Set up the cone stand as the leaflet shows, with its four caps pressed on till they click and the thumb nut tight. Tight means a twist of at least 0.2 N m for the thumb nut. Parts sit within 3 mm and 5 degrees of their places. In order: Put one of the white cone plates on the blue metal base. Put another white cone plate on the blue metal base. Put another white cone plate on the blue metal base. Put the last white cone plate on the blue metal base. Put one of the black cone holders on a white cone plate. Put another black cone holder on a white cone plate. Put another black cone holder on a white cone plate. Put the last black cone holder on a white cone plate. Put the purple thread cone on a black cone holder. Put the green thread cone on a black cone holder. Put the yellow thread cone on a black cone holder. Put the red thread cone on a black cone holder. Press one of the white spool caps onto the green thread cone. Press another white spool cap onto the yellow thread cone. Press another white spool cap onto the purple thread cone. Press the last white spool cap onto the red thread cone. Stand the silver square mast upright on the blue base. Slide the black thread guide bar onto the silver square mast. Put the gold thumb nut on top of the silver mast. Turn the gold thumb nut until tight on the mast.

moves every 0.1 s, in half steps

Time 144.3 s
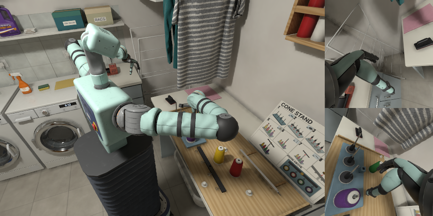C537 R540668449500600499532501595060t513502605i520575606m506575605e548605359 L442646564500600499442499419080t513510603i518411604m503410605e359579525

R535504567501532498500
R534510566501534498500
R532514562501534498500
R532516562501534498500
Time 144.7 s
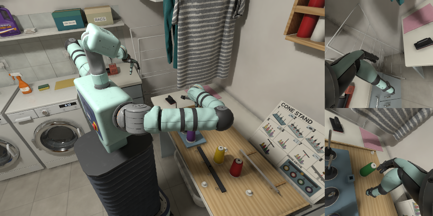C537 R548670466499600499558501582060t513502605i520575606m506575605e549610375 L442646564500600498442499419080t513510603i518411604m503410605e359579524

R532520565501534498500e493516581
R535526567501532498500
R538528564502528497500
R528528547501520496500
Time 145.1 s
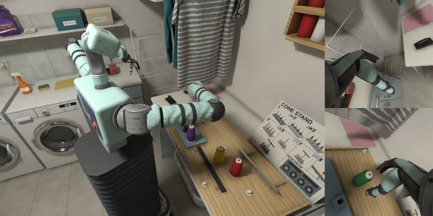C537 R556676481499600499575501566060t513503605i520575606m506575605e547614393 L442646564500600499442499419080t513510603i518411604m503410605e359579524

R516524529501512498500
R506514512
hold
hold
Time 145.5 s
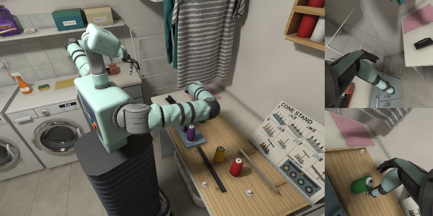C537 R558679486499600499579501562060t513503605i520575606m506575605e545617399 L442646564500600498442499419080t513510603i518411604m503410605e359579524

hold
hold
hold
hold
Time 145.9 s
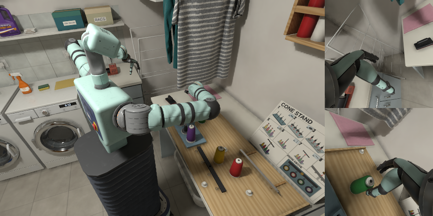C537 R558680486500600499579501562060t513503605i520575606m506575605e545617399 L442646564500600498442499419080t513510603i518411604m503410605e359579524

R500498497
hold
hold
R500514497
R500530497
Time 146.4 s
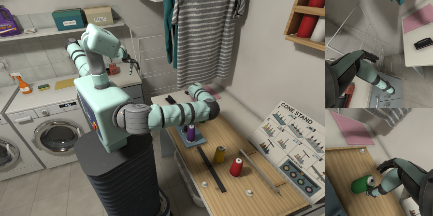C537 R558682486500600499579501562060t513503605i520575606m506575605e545618399 L442646564500600498442499419080t513510603i518411604m503410605e359579524

R500540497
R501544498
R501536498
R498526496
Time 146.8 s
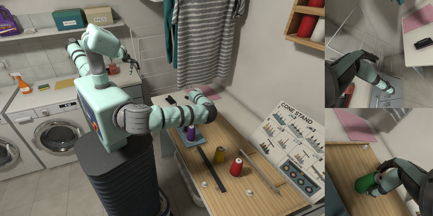C537 R559691486499600499579501562060t513503605i520575606m506575605e543624400 L442646564500600498442499419080t513510603i518411604m503410605e359579524

R499512494
hold
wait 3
Rt500505500i500496500m500495500
hold
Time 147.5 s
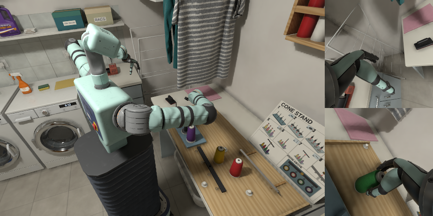C537 R559692486500600499579501562058t513503605i520575606m506574605e543625400 L442646564500600498442499419080t513510603i518411604m503410605e359579524

Rt500505500m500495500
Rt500504500i500496500m500495500
Rt500504500i500496500m500495500
R498498499t500504500i500496500m500495500
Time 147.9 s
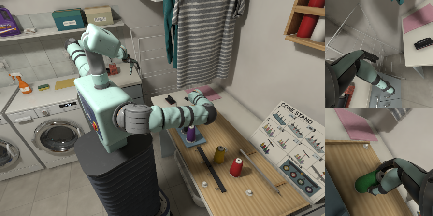C537 R559692486500600499579501562048t513508605i520570606m505568605e543625400 L442646564500600498442499419080t513510603i518411604m503410605e359579524

Rt500504500i500496500m500495500
Rt500504500i500495500m500495500
Rt500499500i500495500m500500499
Ri500494500m500501500
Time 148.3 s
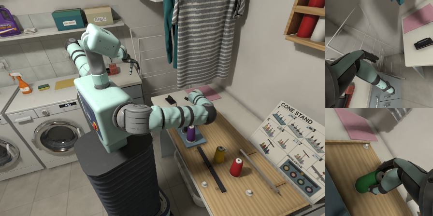C537 R559692486500600499579501562041t513510605i520564606m505565605e543625400 L442646564500600498442499419080t513510603i518411604m503410605e359579524

Rt500501500i500499500m500499500
Rt500509499i499497499m500495499
Rt501517498i499494499m500492499
Rt501520497i499491498m500491498
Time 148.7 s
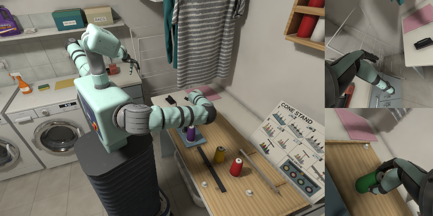C537 R558693486500600499579501562039t513511604i520563605m505564605e543625400 L442646564500600498442499419080t513510603i518411604m503410605e359579524

hold
R498490496t501519496i499490498m499490497
R498478496
R496460492
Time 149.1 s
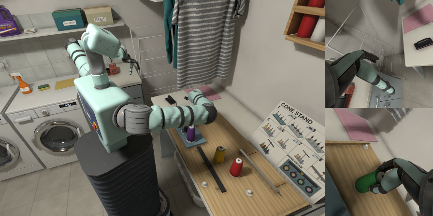C537 R558691486500600499579501562038t513512604i520562605m505563605e543624400 L442646564500600498442499419080t513510603i518411604m503410605e359579524

R488438486
R477422481e514450480
R467418471e515444476
R461420462
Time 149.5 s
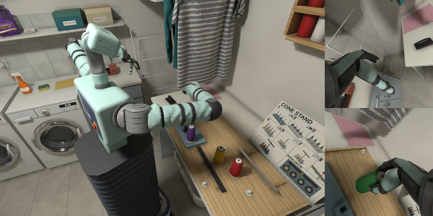C537 R554676482500600500579500562038t513512604i520562605m505563605e546614395 L442646564500600498442499419080t513510603i518411604m503410605e359579524

R457424457
R454428455
R448432453
R443436449
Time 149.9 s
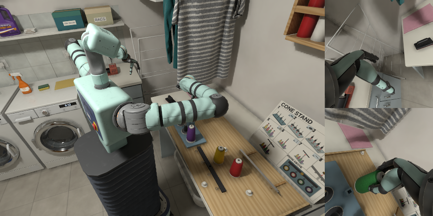C537 R543660473500600500579500562038t513512604i520562605m505563605e548604387 L442646564500600498442499419080t513510603i518411604m503410605e359579524

R441440448
R441450445497500500500
R441462445
R454482455
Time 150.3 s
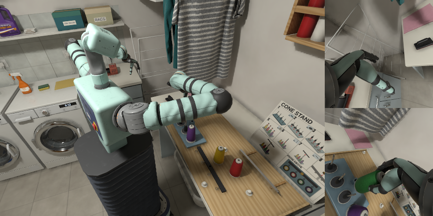C537 R530650462501600500579500562038t513512604i520562605m505563605e548594381 L442646564500600498442499419080t513510603i518411604m503410605e359579524

R474510471
R488520486
R495510494
hold
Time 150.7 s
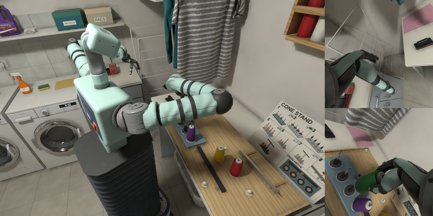C537 R527652458500600499579500562038t513512604i520562605m505563605e548595380 L442646564500600498442499419080t513510603i518411604m503410605e359579524

hold
hold
Rt500518497m501490497
R500498497
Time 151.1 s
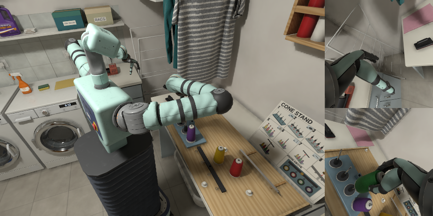C537 R526652458500600499579501562038t513512604i520562605m505563605e548595380 L442646564500600498442499419080t513510603i518411604m503410605e359579524

R502502497
R502506497
R501506496
R498506496
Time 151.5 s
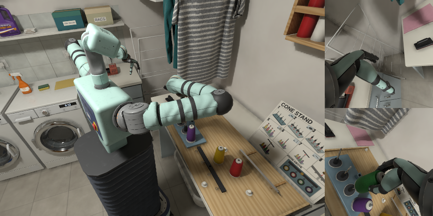C537 R527654458500600499579501562038t512512604i520562605m506563605e548596380 L442646564500600498442499419080t513510603i518411604m503410605e359579524

R498508496
R500512497
R498522499
R498534499
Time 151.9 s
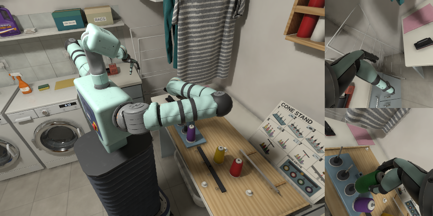C537 R527658458500600499579501562038t512512604i520562605m506563605e549598381 L442646564500600498442499419080t513510603i518411604m503410605e359579524

R500550497
R498560496
R498562496
R498562496
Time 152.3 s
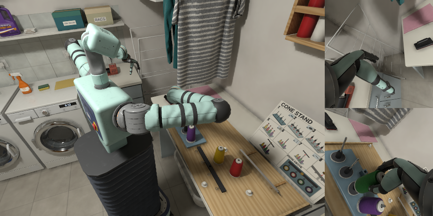C537 R527671458500600499579501562038t512512604i520562605m506563605e549608382 L442646564500600498442499419080t513510603i518411604m503410605e359579524

R499562494
R501558496
R500542497e497526505
R497526498
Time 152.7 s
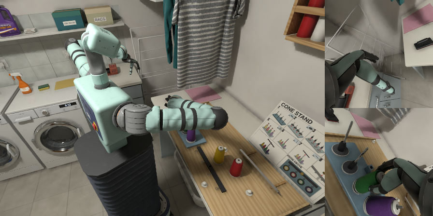C537 R527684458500600499579501562038t512512604i520562605m506563605e548617383 L442646564500600498442499419080t513510603i518411604m503410605e359579524

R498512496
Rt502519496m499490497
hold
hold
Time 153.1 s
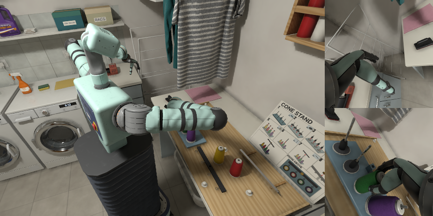C537 R526686458500600499579501562038t513512604i520562605m505563605e548618383 L442646564500600498442499419080t513510603i518411604m503410605e359579524

hold
Rt501513498i499494499m500493498
Rt500504500i500498500m500498500
Rt500499500i500501500m500501500
Rt500499500i500501500m500502500
Rt500499500i500502500m500502500
Rt500498500i500503500m500502500
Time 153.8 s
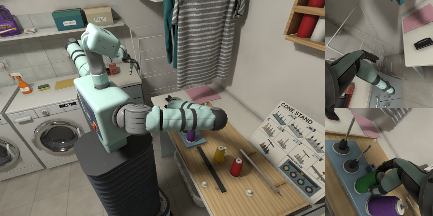C537 R526686458500600499579501562043t513510604i520564605m505565605e548618383 L442646564500600498442499419080t513510603i518411604m503410605e359579524

Rt500494500i500508500m500506500
Rt500491500i500511500m500510500
Rt500495500
hold
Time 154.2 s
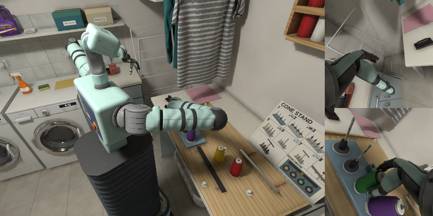C537 R526686458500600499579501562059t513503604i520574606m505574605e548618383 L442646564500600498442499419080t513510603i518411604m503410605e359579524

hold
hold
R501494498
R501474498
R501452498
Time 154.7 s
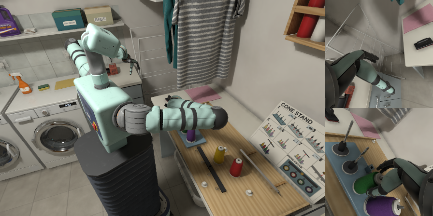C537 R527682458500600499579500562060t513503604i520575605m505575605e548616383 L442646564500600498442499419080t513510603i518411604m503410605e359579524

R505438493
R510432485
R520442468
R533460450
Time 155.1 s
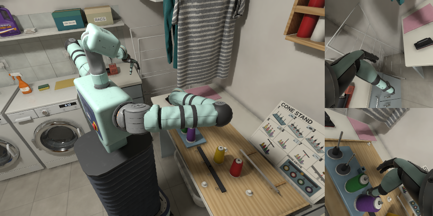C537 R530669453500600499579500562060t513503604i520575605m505575605e549607377 L442646565500600498442499419080t513510603i518411604m503410605e359579524

R545478434
R553494422
R558504416
R557512413
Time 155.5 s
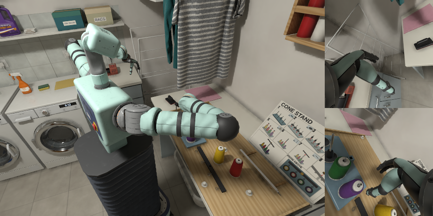C537 R542669436500600499579500562060t513503604i520575605m505575605e547603356 L442646564500600498442499419080t513510603i518411604m503410605e359579524

R555520416e468482413
R554524418
R555524419
R557524420
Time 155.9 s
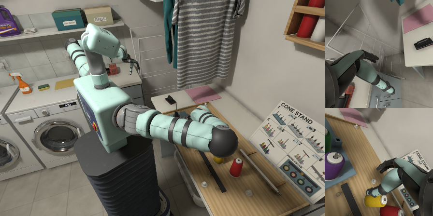C537 R555675418500600499579501562060t513503604i520575605m505575605e539600337 L442646564500600498442499419080t513510603i518411604m503410605e359579524

R559520421
R554516428
R542512441
R529510459
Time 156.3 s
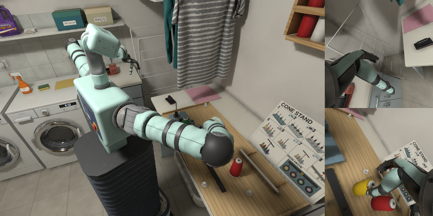C537 R566679404500600499579501562060t513503604i520575605m505575605e532597328 L442646564500600498442499419080t513510603i518411604m503410605e359579525

R512504479
hold
hold
hold
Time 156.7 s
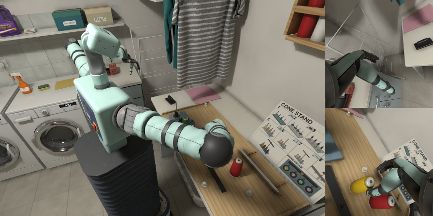C537 R567679402500600499579501562060t513503604i520575605m505575605e531596327 L442646564500600498442499419080t513510603i518411604m503410605e359579525

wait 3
R497496500
hold
hold
R500500497
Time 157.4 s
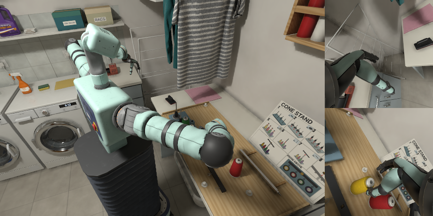C537 R566679403500600499579501562060t513503604i520575605m505575605e532596328 L442646564500600498442499419080t513510603i518411604m503410605e359579525

R501514496
R500530493
R500540493
R501546496
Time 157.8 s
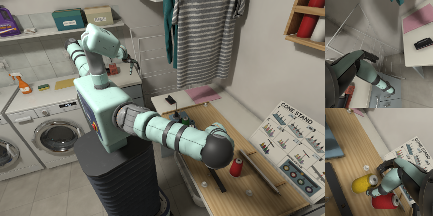C537 R567684402500600499579501562060t513503604i520575605m505575605e533600329 L442646564500600498442499419080t513510603i518411604m503410605e359579525

R500538497
R497526498
R497512498
hold
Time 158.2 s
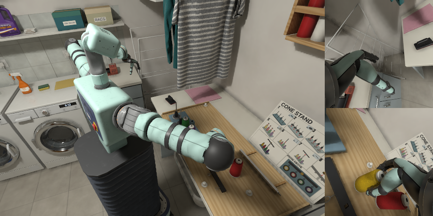C537 R567693402500600499579501562060t513503604i520575605m505575605e534604330 L442646564500600498442499419080t513510603i518411604m503410605e359579524

hold
hold
Rt500504500i500498500m500497500
Rt500506500i500495500m500495500
R497496498t500506500m500495500
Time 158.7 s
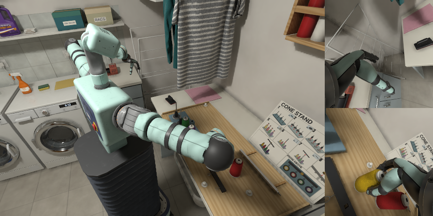C537 R567693402500600499579501562057t513505604i520575605m505574605e534604330 L442646564500600498442499419080t513510603i518411604m503410605e359579525

Rt500506500i500495500m500495500
Rt500505500i500495500m500495500
Rt500505500i500495500m500495500
Rt500504500i500495500m500495500
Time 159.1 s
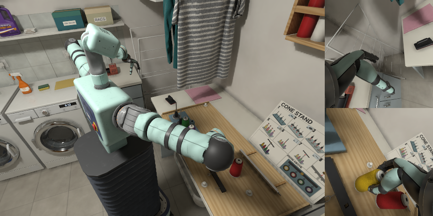C537 R567692401500600499579501562043t513512604i520567605m505567605e534604330 L442646564500600498442499419080t513510603i518411604m503410605e359579525

Rt500504500i500495500m500495500
Rt500499500i499500500m500498500
R498498499t500506499i499497499m500498499
Rt501514498i499494499m500495498
Rt501519497i500492499m500493498
hold
Rt501518497i499490499m500492499
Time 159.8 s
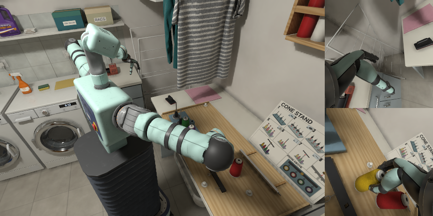C537 R567693401500600499579501562038t513514604i520565605m505564605e534604330 L442646564500600499442499419080t513510603i518411604m503410605e359579525

R497494500m500491498
R498484503
R496470509
R487458535e508482513
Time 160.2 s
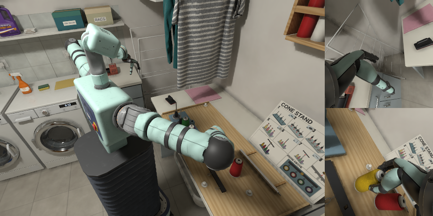C537 R566689404500600499579501562037t513514605i520565606m505564605e534602330 L442646564500600499442499419080t513510603i518411604m503410605e359579525

R480452559
R473450579
R473452589
R475454590
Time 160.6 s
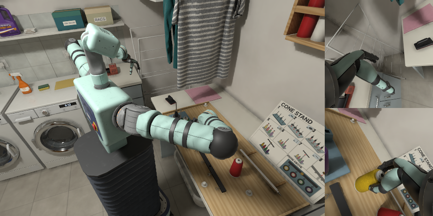C537 R561679422500600499579501562037t513514605i520565606m505564605e540602338 L442646564500600498442499419080t513510603i518411604m503410605e359579525

R475454590
R470456589
R465456590e528496581
R462458588e523494585
